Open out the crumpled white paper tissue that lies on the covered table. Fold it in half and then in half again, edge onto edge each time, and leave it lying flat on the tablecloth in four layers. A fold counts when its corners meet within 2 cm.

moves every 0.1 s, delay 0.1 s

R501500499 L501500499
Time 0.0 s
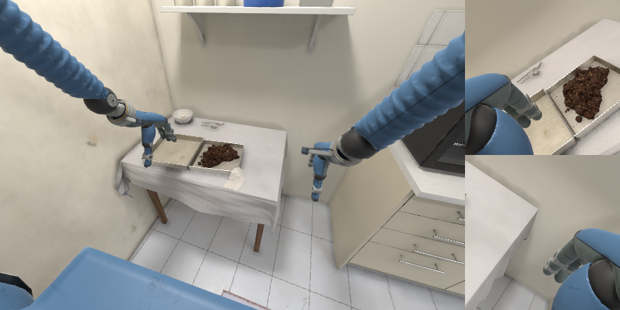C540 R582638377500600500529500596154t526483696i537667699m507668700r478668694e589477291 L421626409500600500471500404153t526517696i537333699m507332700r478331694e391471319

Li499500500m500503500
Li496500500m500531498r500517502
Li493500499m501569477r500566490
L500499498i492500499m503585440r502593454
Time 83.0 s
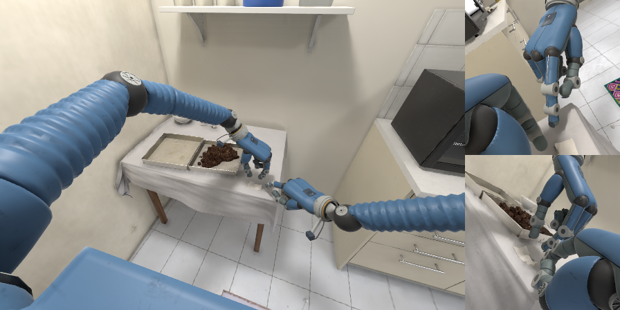C540 R558682378484593534461462584000t556624651i550676693m509564603r481560595e649559282 L528667410501600500403501524012t527452698i528398700m511430619r482435606e431546359

R490502507 L499489497
R481504515 L499477497
R476506518 L499467496
R480508515 L498466496
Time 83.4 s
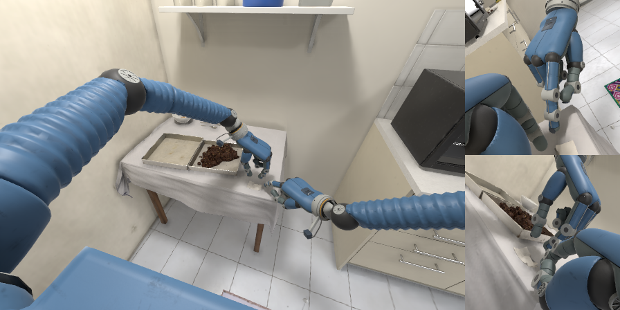C540 R555683380484593534461462584000t556624651i550676693m509564603r481560595e646560284 L528664410501600500403501524012t527452698i528398700m511430619r482435606e430543359

R488510508 L498466495
R495513503 L499468496
R499514500 L499477497
R500514499
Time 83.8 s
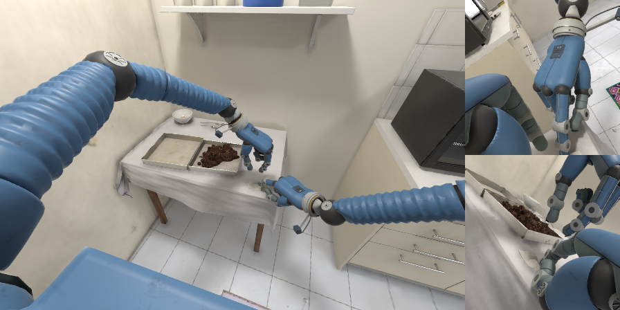C540 R550686385484593534461463584000t556624651i550676693m509564603r481560595e641562289 L527652409501600501403501524012t527452698i528398700m511430619r482435606e427534359

R500510499
R500504500
R500496498e501501499
R498490498
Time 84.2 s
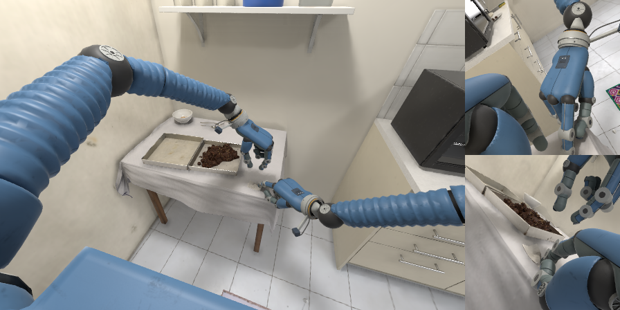C540 R550689385484593534461462584000t556624651i550676693m509564603r481560595e641566289 L527649409501600500403501524012t527452698i528398700m511430619r482435606e426532358

R486485499
R473485501
R460491502
R457498503
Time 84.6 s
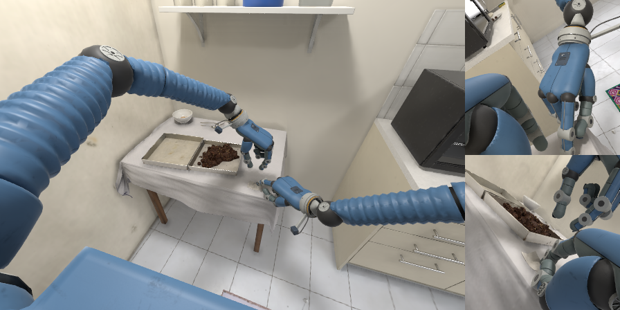C540 R546685385483592534461462584000t556624651i550676693m509564603r481560595e639563291 L527649409501600500403501525012t527452698i528398700m511430619r482435606e426532358

R468506502
R483510501e485514508
R496513500
R500513499
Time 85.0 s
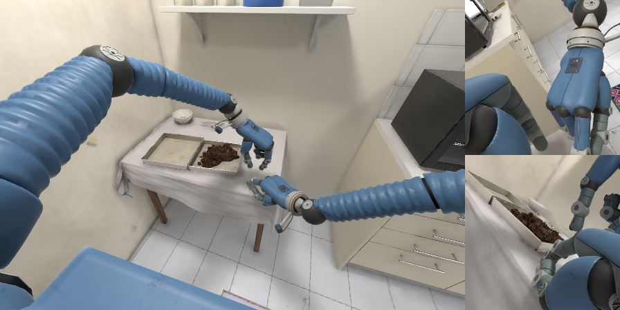C540 R535686386485593534461463584000t556624651i550676693m509564603r481560595e631562297 L527649409501600500403501525012t527452698i528398700m511430619r482435606e427532358

R501509499
R500504499
R500496498
R500490500
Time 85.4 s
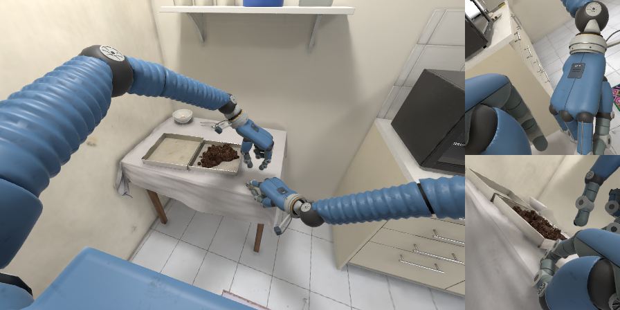C540 R535689386484593534461462584000t556624651i550676693m509564603r481560595e631566297 L527649409501600500403501524012t527452698i528398700m511430619r482435606e427532358

R502484506
R505485512
R505495512
R503508507
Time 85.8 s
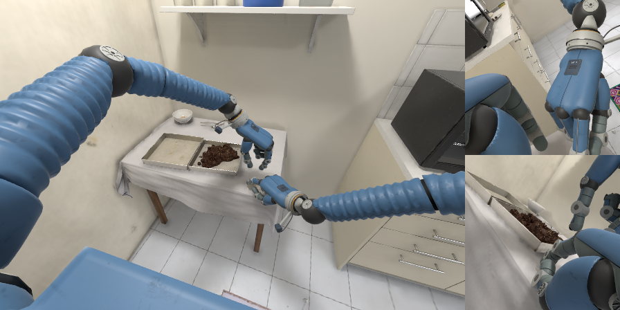C540 R536685388484592535461462584000t556624651i550676693m509564603r481560595e631563297 L527649409501600500403501524012t527452698i528398700m511430619r482435606e427532358

R500516501
R500516499
hold
R500503499
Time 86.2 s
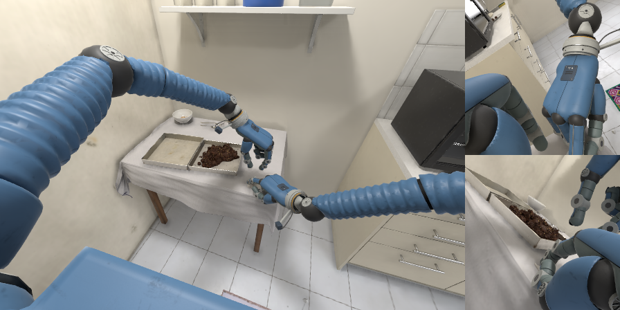C540 R536689390484593533461463584000t556624651i550676693m509564603r481560595e630565297 L527649408501600500403501525012t527452698i528398700m511430619r482435606e427532358

R500496499
R500490498
R503484496
R509482492e511486495
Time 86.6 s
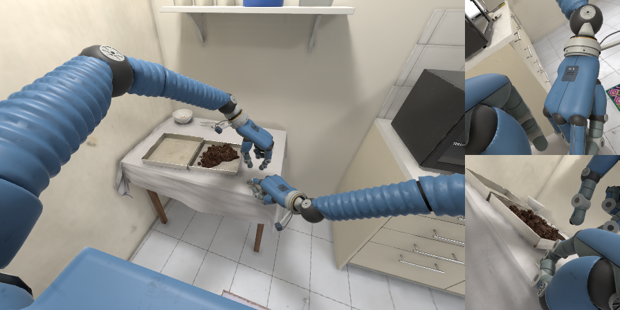C540 R536688390484593534461462584000t556624651i550676693m509564603r481560595e630565297 L527649409501600500403501524012t527452698i528398700m511430619r482435606e427532358

R524484484e524487485
R540488477e537489474
R554494473e545496464
R558498475e546501459
